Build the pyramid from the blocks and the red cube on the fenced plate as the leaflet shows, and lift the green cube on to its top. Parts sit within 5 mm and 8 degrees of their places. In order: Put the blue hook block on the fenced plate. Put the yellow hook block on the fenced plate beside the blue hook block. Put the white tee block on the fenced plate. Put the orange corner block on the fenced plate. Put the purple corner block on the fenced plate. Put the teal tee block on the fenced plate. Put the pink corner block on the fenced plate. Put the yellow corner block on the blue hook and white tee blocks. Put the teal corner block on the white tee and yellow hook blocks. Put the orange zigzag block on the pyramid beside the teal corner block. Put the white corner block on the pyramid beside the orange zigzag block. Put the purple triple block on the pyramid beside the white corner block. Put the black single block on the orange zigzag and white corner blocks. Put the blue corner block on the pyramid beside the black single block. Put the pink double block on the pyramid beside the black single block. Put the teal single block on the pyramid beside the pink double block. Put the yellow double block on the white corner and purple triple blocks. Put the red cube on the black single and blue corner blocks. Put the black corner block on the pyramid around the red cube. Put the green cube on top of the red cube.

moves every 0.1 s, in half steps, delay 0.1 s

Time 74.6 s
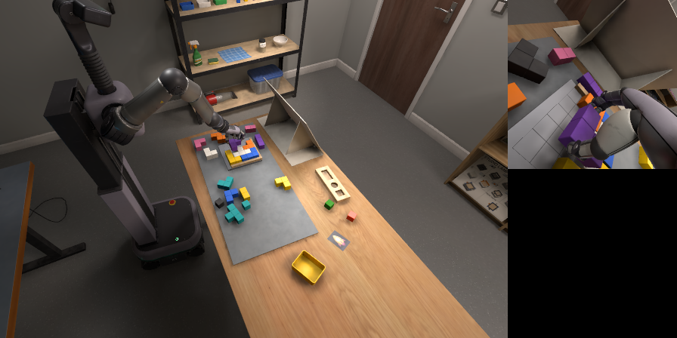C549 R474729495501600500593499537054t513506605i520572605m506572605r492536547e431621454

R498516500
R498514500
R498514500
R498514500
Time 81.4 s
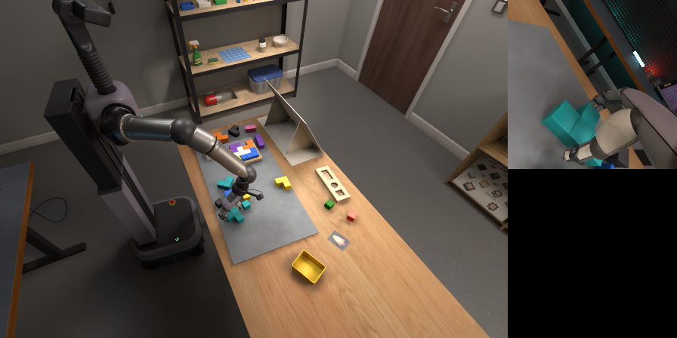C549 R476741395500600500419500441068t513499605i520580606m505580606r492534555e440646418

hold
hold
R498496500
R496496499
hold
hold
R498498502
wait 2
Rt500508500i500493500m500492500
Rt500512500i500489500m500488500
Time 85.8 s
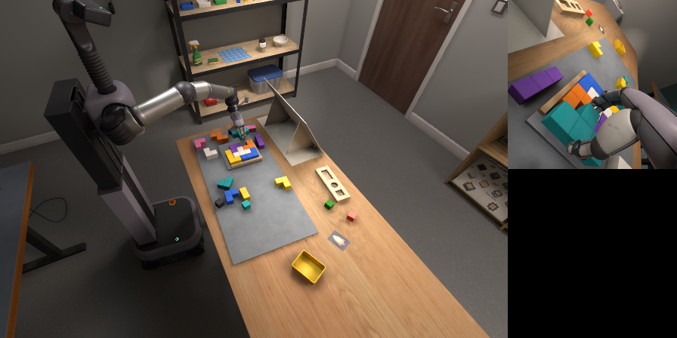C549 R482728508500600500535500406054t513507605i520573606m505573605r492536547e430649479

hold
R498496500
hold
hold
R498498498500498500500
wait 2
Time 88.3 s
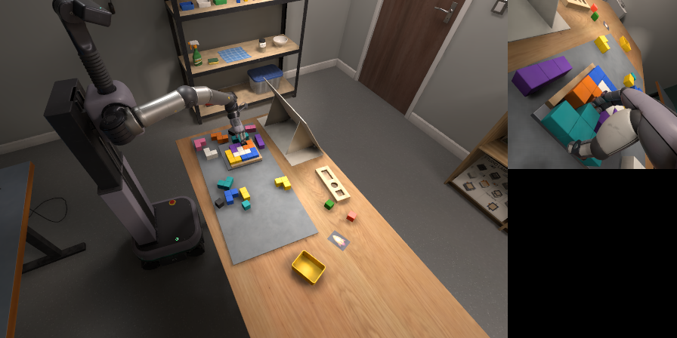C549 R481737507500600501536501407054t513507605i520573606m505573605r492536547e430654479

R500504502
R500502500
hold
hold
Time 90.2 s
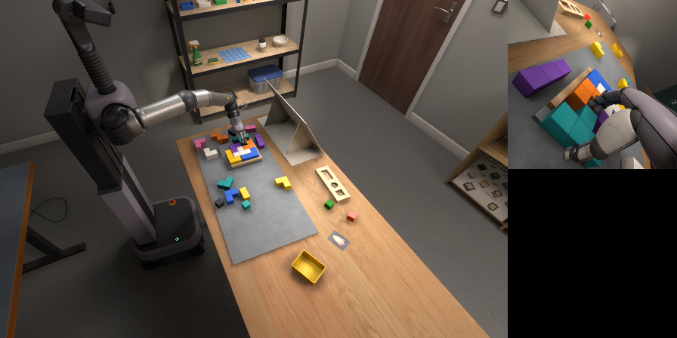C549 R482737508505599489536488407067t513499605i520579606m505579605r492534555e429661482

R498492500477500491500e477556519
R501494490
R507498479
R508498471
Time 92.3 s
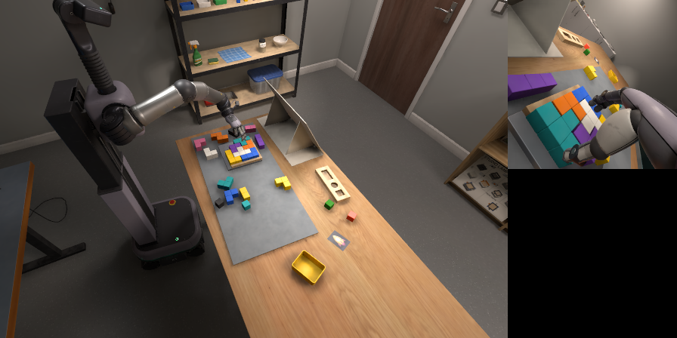C549 R479728503515597482559477422069t513498604i520580606m505580605r492534555e430646478

R444490499503420506500
R444492499503420508500
R444492497503420508500e484432466
R444494499501420508500e487442462
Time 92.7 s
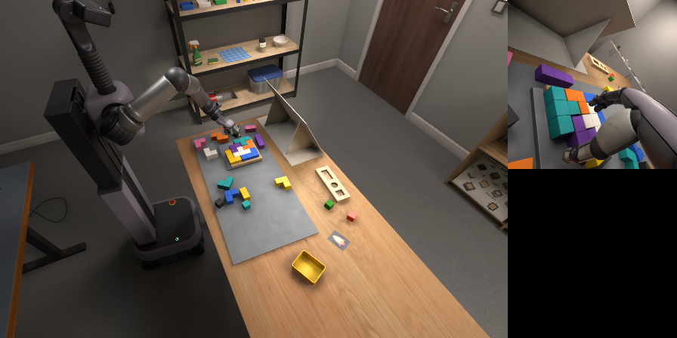C549 R471726503518598492588481457069t513498604i520580606m505580605r492534555e428630472

R444494499501420508500e491452461
R444496499501420508500
R446496499501420508500
R446498499499420508500
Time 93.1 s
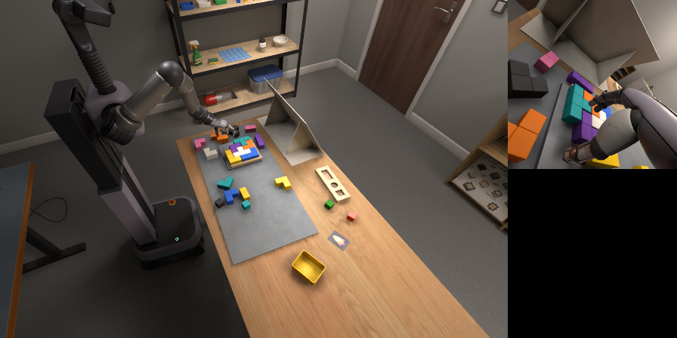C549 R462725503516599500599484496069t513498604i520580606m505580605r492534555e426621466

R447500501497420506500e523494428
R447502501497420506500e533508414
R447502501497420506500e540520394
R447502501497418506500e539530388
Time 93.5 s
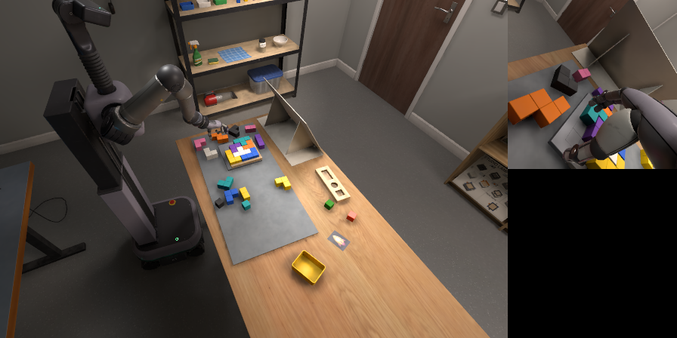C549 R452726503510599505588489547069t513498604i520580606m505580605r492534555e429619455

R449502502497418506500e535540388
R449504502496418503500e530548393
R449506503496420503500e522546410
R449508503494420503500e514538435
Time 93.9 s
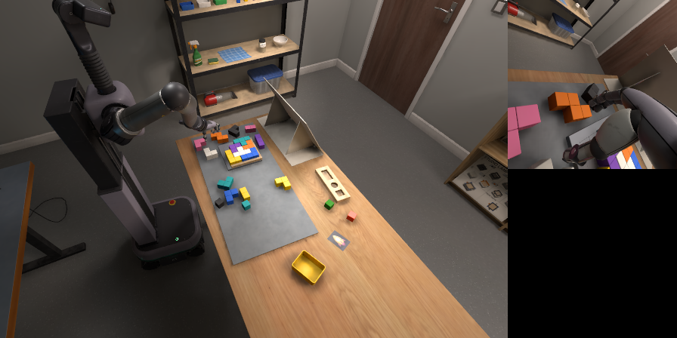C549 R445726503505600506561492579069t513498604i520580606m505580605r492534555e435624437

R449508503494420503500e507522463
R449508503494420501500e504510488
R447508503494420501500e502502512
R449510503494424501500
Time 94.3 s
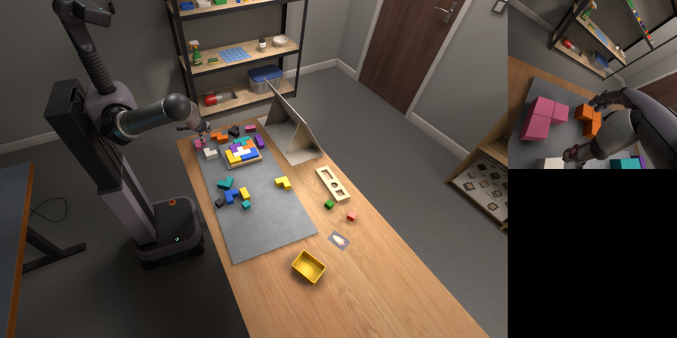C549 R435728503501600503513497599069t513498604i520580606m505580605r492534555e437629429

R455510504496430501500
R463508503496444499500
R471506502496458499500
R482504502498476500500
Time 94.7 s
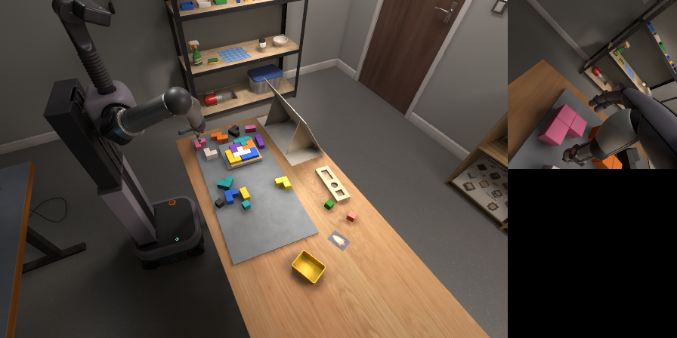C549 R427730503500600501475499597069t513498604i520580606m505580605r492534555e437628435

hold
R496500501500496500500
hold
hold
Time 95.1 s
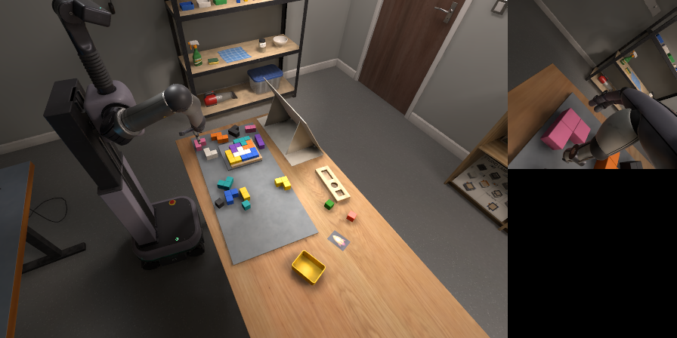C549 R426730503500600500467500594069t513498604i520580606m505580605r492534555e437627438

hold
hold
R500500502
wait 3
R496514501
R494528501
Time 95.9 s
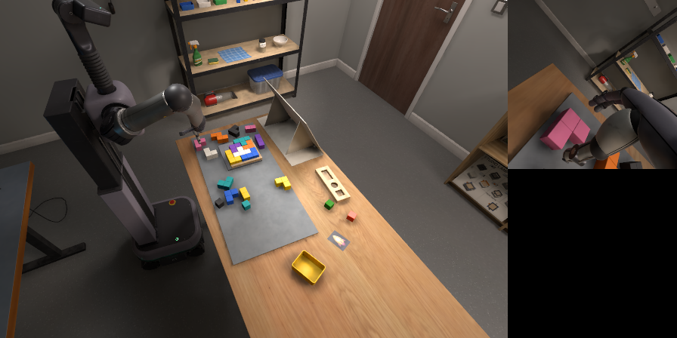C549 R426730504500600500467500594069t513498604i520580606m505580605r492534555e437627438

R494540499500498500500
R498544500e517542506
R498542500e515538506
R498538502e513536506
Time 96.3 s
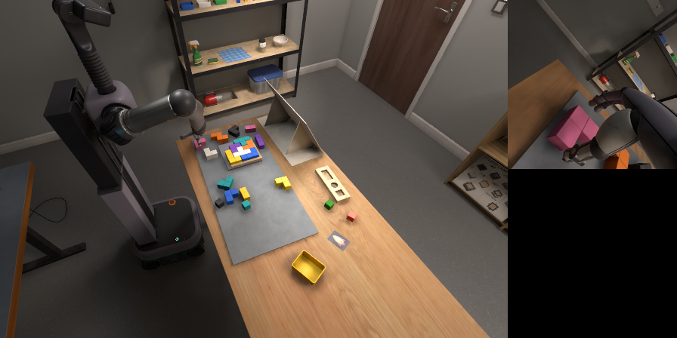C549 R426737503500600500466500594069t513498604i520580606m505580605r492534555e439632439

R498526502e508524503
R498516502
hold
hold
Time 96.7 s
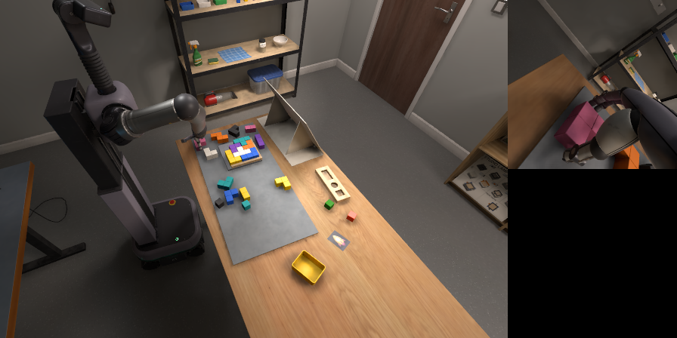C549 R425741503500600500466500594069t513498604i520580606m505580605r492534555e441637440

hold
Rt500504500i500497500m500496500
Rt500512500i500489500m500488500
Rt500512500i500489500m500488500
Rt500511500i500490500m500488500
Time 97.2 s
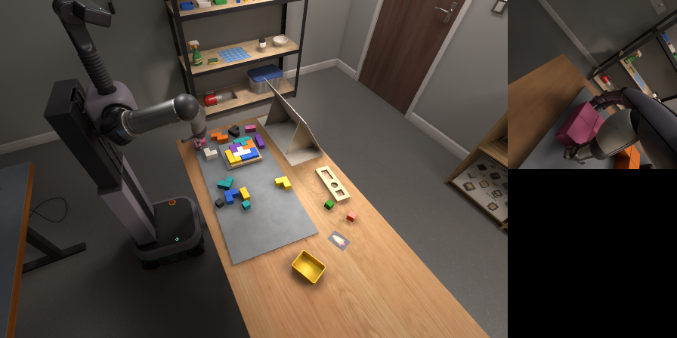C549 R425741504500600500466500594060t513503605i520575606m505575605r492534555e441637440

Rt500506500i499500500m500499500
Rt501517499i499496500m500495499r500500498
Rt502528496i499491499m499490497
Rt502528496i499488499m499487497r500500497
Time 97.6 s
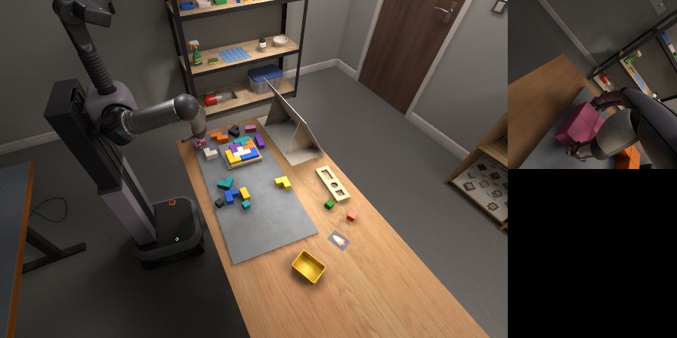C549 R425741503500600500466500594055t513505604i520573606m506573606r492534554e441637440

R500498502t501529495i499485499m500484497
R500484500m500484497r500500498
R500466500r500500498
R508442499r500500498
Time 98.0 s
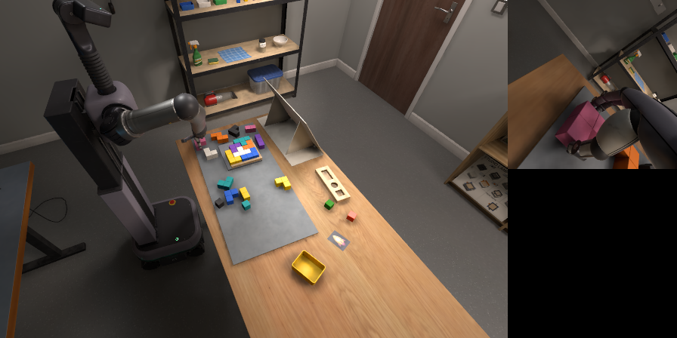C549 R426741504500600500466500594054t513506605i520573605m505573605r492534552e441637440

R520428499
R555432493r500500498e458418529
R588448489e465438536
R617468485500498500500e479468538
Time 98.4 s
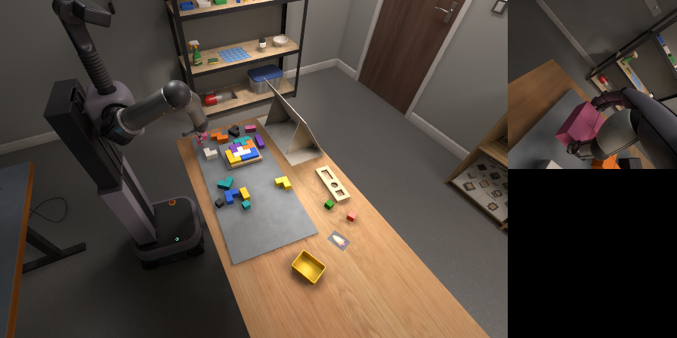C549 R431730503500600500466500594054t512506605i520573605m505573605r492534549e436625441

R625484484r500501498e494498531
R619496483e504516531
R605502483e510526536
R582506488
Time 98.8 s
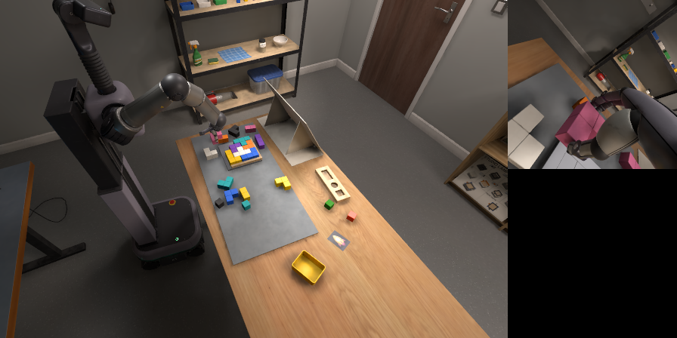C549 R451727500500600500465500594054t512506605i520573605m505573605r492535547e433622447

R562506492r500501499
R535504496
hold
hold
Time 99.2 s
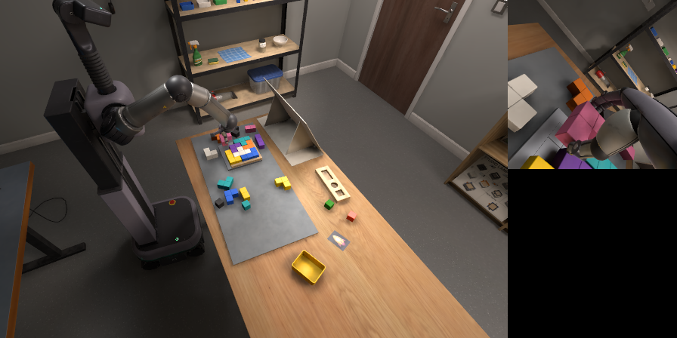C549 R461728499500600500465500594054t512506605i520573605m505573605r492536547e435627451

hold
R496504501500498498500
R498512502498496498500
R498524502
R498532500
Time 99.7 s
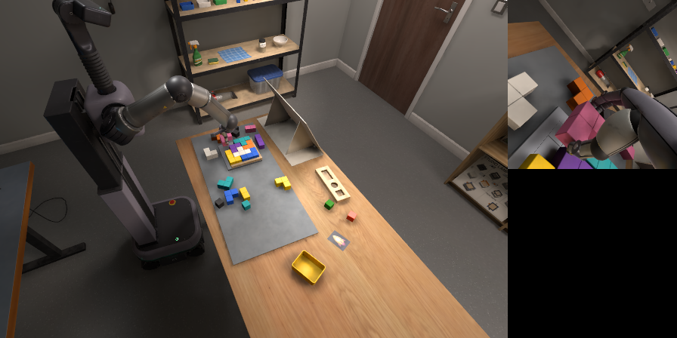C549 R462729499500600500464500593054t512506605i520573605m505573605r492536546e435627451

R498538500500500500500
R498538500
R498532502
R498522502
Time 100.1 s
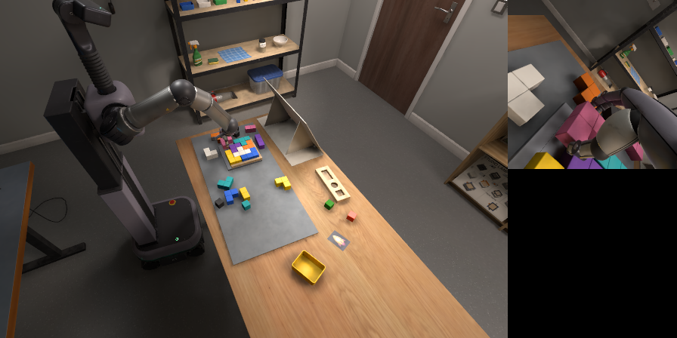C549 R462735499501600500463500593054t512506605i520573605m505573605r492536546e437632452

R500510502
R500504502
R502502502
R500502502
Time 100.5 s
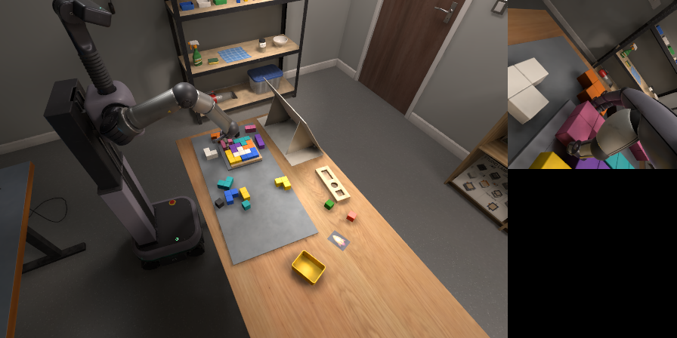C549 R462738499500600500464500593054t512506605i520573605m505573605r492536546e438634453

R500502502
hold
hold
Rt501522497i499489499m500488498
Rt500508500i500496500m500496500
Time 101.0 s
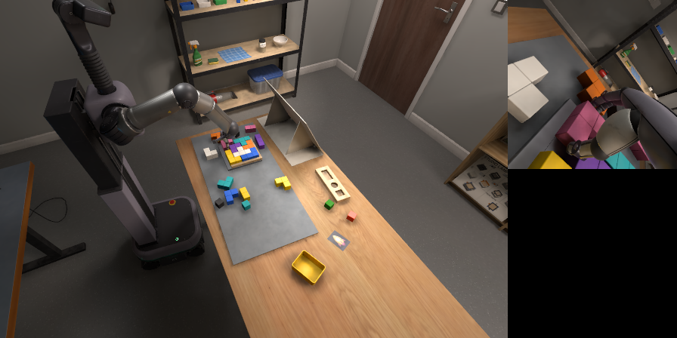C549 R462738499500600500464500593055t512505605i520573605m505573605r492536546e438635453

Rt500499500i500501500m500501500
Rt500498500i500502500m500502500
Rt500498500i500503500m500503500
Rt500497500i500504500m500504500
Rt500495500i500505500m500505500r500499504
Rt500497500i500502500m500503500r500499505
Rr500500505
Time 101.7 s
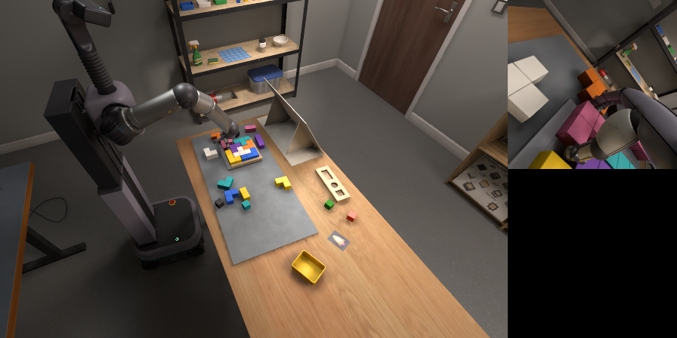C549 R462739499501600500464500593066t512500604i520579605m506579605r492535548e438635453

R498496502492500497500r500499505
R498492504485500494500
R497490506475500491500r500499503
R497488508471500488500
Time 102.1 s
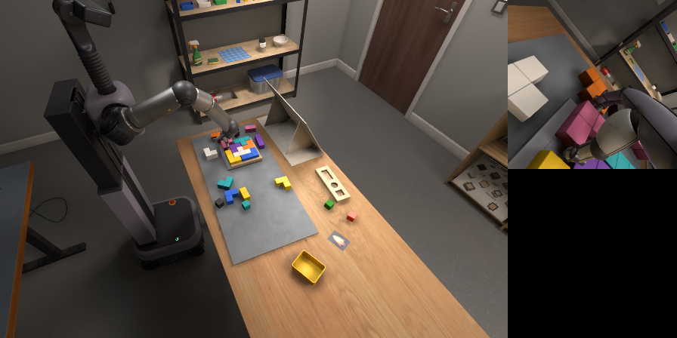C549 R462738499502600497464504593067t512499604i520578605m506579605r492534554e437634455

R497488508471500488500e466476560
R497490506473500488500e469482552
R500492498e480488532
R504496486490500497500e491494511
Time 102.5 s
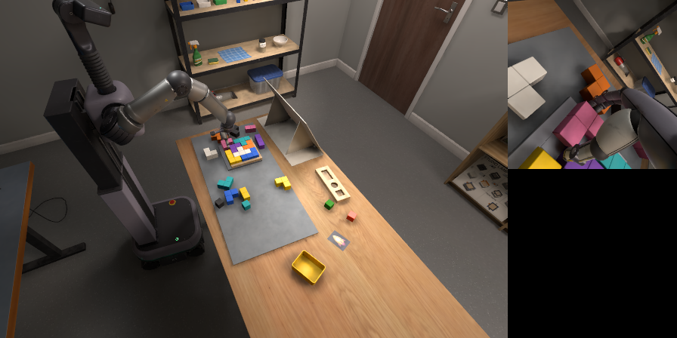C549 R462736500509597479464523591067t512499604i520578605m506579605r492534555e432630465

R507498479
R507500475
R507498479
R504498482
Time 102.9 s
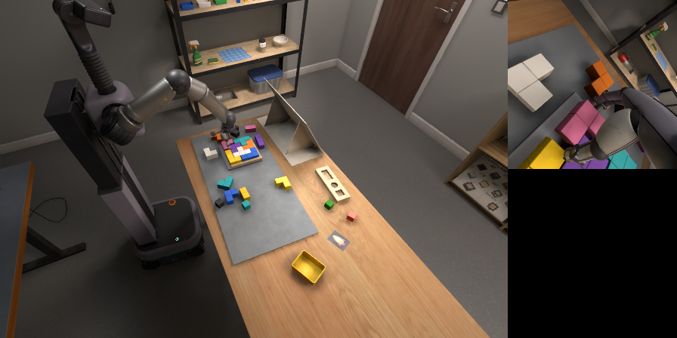C549 R464736496510597477465525590067t512499604i520578605m506579605r492534555e431629466

R501498490
R501498494
hold
R500498498
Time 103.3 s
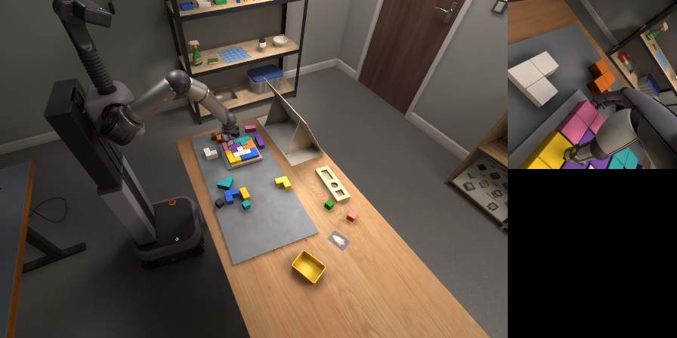C549 R464736494510597477465525590067t512499604i520578605m506579605r492534555e432629464

hold
R498500500
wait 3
R498494504t500499500i500502500m500501500
R497486506
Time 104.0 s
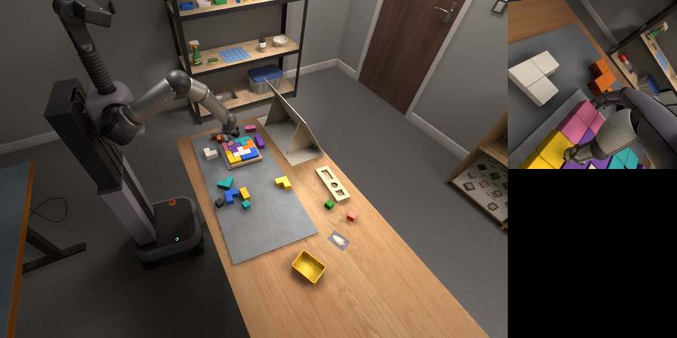C549 R464736494510597477465525590067t512499604i520578605m506579605r492534555e432629464

R497470506
R496452503
R498430500
R498412498e467442492
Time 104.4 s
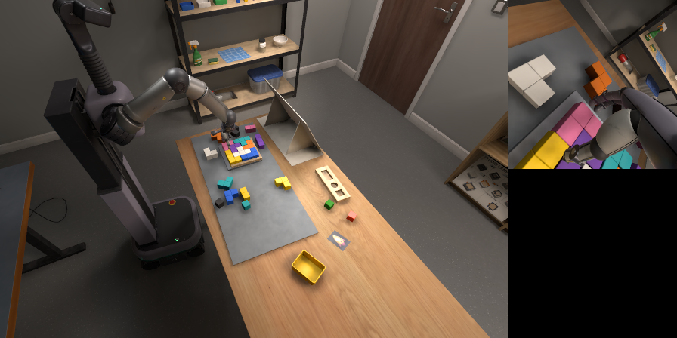C549 R464732495510597477465525590069t512498604i520580605m506580605r492534555e430626465

R501414496
R499428496
R498456498
R498478500
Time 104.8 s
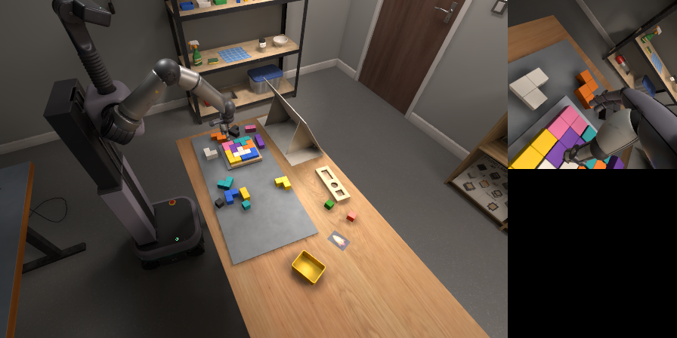C549 R464719494510597477465525590069t512498604i520580605m506580605r492534555e425617463

hold
hold
hold
R500498502
R503500508504500497500
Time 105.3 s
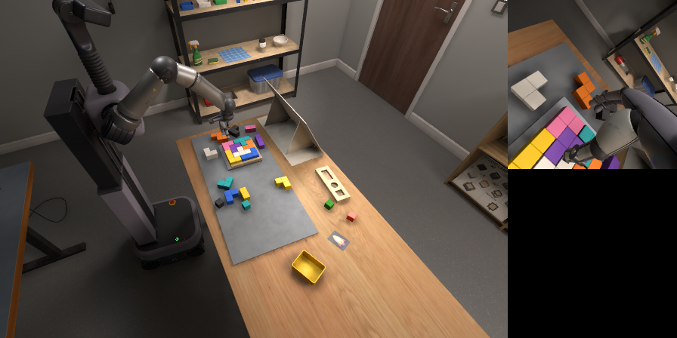C549 R464716494510597477465525590069t512498604i520580605m506580605r492534555e423616463

R511500522513500492500
R521500539522500485500e512506485
R533498555529500478500e516510482
R546494564536500470500e521514479
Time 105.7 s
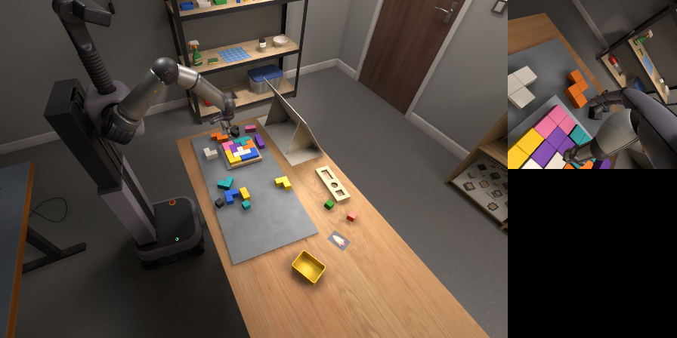C549 R467716498515598484466520592069t512498604i520580605m506580605r492534555e424616462

R562490569539504465500e526518469
R576484564538512458500e529522461
R588480554534520454500e532526456
R594476534526528453500e533528450
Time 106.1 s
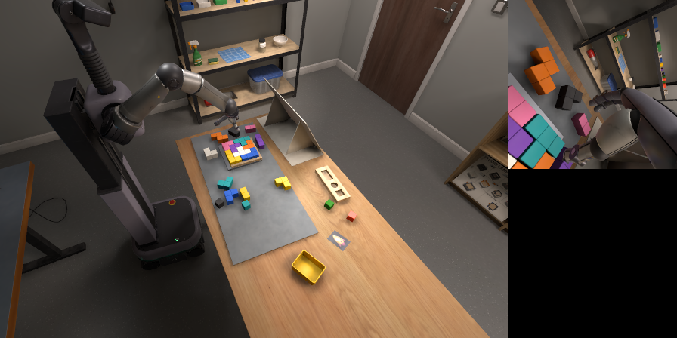C549 R476715509531595502470507595069t512498604i520580605m506580605r492534555e428619458

R598480509514534455500e535532444
R591488482501538464500e534534440
R578500456487540478500e533538436
R557512435477536493500e531542433
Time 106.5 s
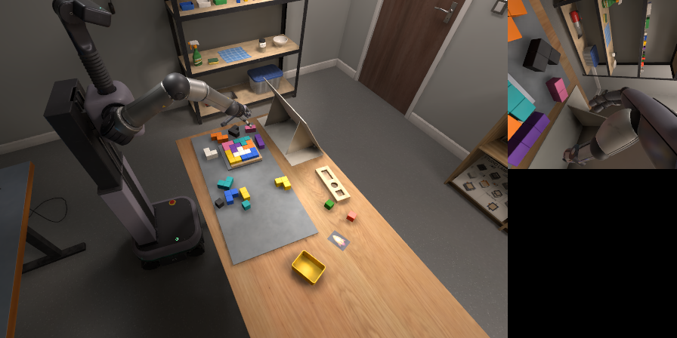C549 R495712512557582502492503600069t512498604i520580605m506580605r492534555e434624450

R532522423472528511500e527544433
R506528422470518526500e522542438
R477530430473506539500e518540442
R455526442479492550500e513540443
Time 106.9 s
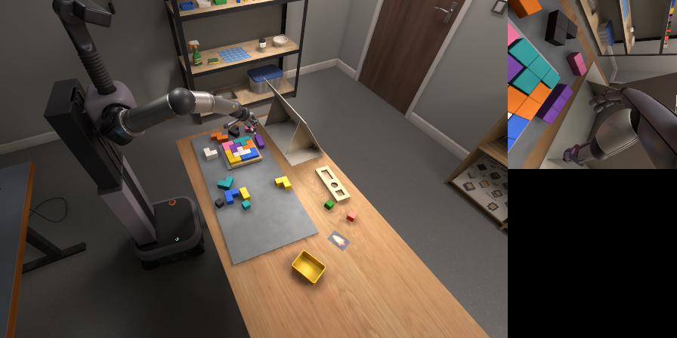C549 R500716498550585480507519598069t512498604i520580605m506580605r492534555e438631439

R439516456489480553500e509538447
R431502471499470554500e506536450
R428486483509464552500e504532454
R433474491516462546500e501526460
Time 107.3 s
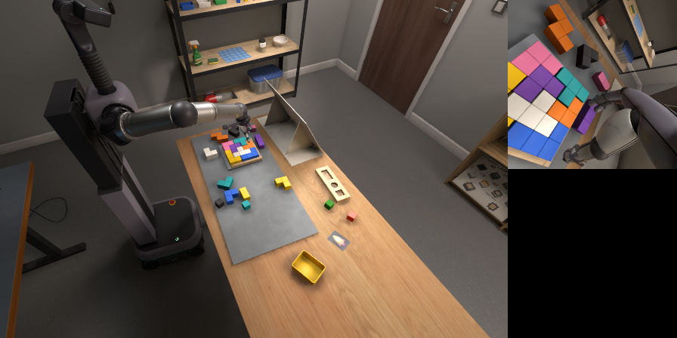C549 R490719491525594479489525596069t512498604i520580605m506580605r492534555e440637430

R440468498521462541500e500524468
R451464502524466531500e501522474
R461468503523472525500e500516482
R473474503518480516500
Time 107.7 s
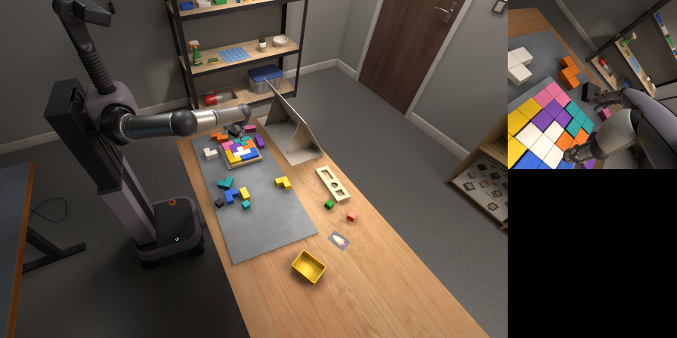C549 R480714490505600494465508593069t512498604i520580605m506580605r492534555e441641423

R484484502
hold
hold
hold
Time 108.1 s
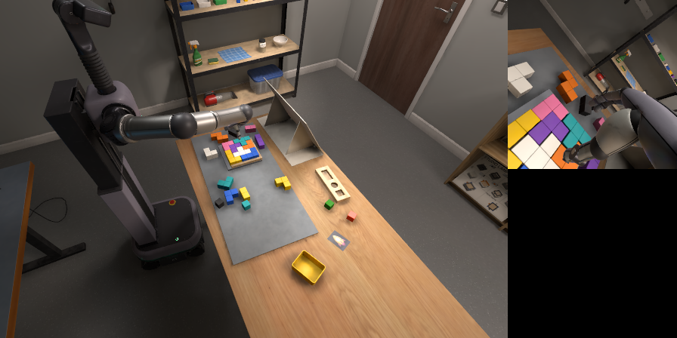C549 R477711491500600500459500591069t512498604i520580605m506580605r492534555e440643422

R498498502500500500500
B501494498
B503482493
B506467488
B508455484
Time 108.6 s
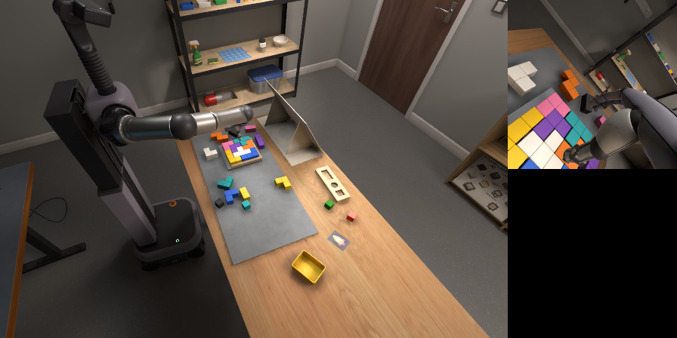C549 R479711487500600499460501591069t512498604i520580605m506580605r492534555e441643418

B510445481
B511438478
B511436477
B511437478
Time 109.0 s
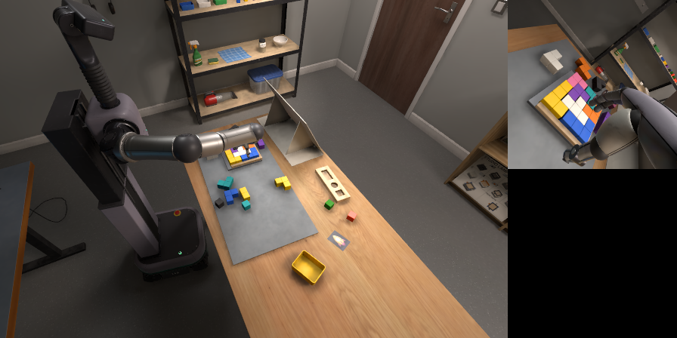C549 R489711461500600500464500593069t512498604i520580605m506580605r492534555e448643394

B510442479
B509449482
B507460485
B505473490
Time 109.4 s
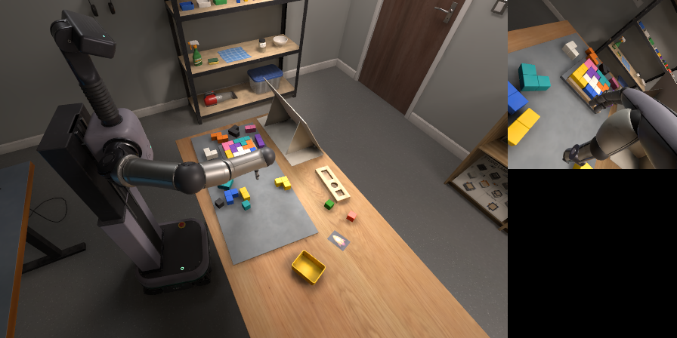C549 R500711428500600500470500595069t512498604i520580605m506580605r492534555e454643367

B503488495
B508500499
B521507501
B537511501
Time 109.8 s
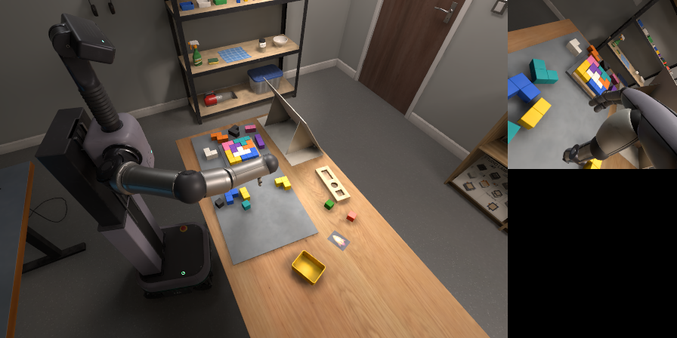C549 R502711422500600500471500596069t512498604i520580605m506580605r492534555e457642359

B549513500
B555514500
B554514500
B547513500
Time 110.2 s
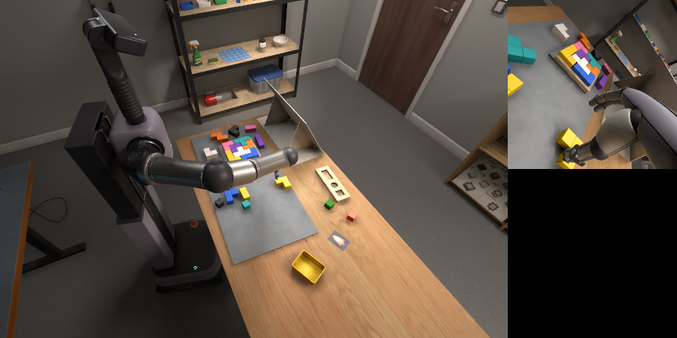C549 R522712431500600500471500596069t512498604i520580605m506580605r492534555e473643366

B534509500
B518505500
hold
hold
